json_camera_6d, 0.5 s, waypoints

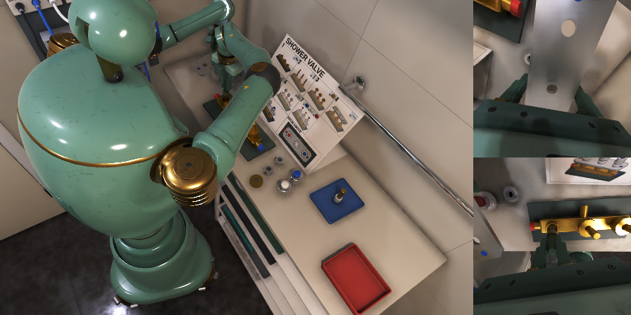R -38 -264 1159, -6 55 84, 70 62 -36, 15. L -61 -412 1288, -6 54 84, -70 -62 36, 84. Base. Camera 1762, 6 -55 -84
{"right": {"position": [-0.038, -0.264, 1.159], "rotation": [0.715, -0.562, 0.416, 0.697, 0.620, -0.359], "gripper": 0.015}, "left": {"position": [-0.061, -0.412, 1.288], "rotation": [-0.715, 0.563, -0.414, -0.697, -0.623, 0.357], "gripper": 0.084}, "base": [0.000, 0.000, 0.000]}

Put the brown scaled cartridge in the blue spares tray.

{"right": {"position": [-0.025, -0.273, 1.114], "rotation": [0.714, -0.563, 0.416, 0.698, 0.620, -0.359], "gripper": 0.000}, "left": {"position": [-0.061, -0.412, 1.287], "rotation": [-0.715, 0.563, -0.414, -0.696, -0.623, 0.356], "gripper": 0.073}, "base": [0.000, 0.000, 0.000]}
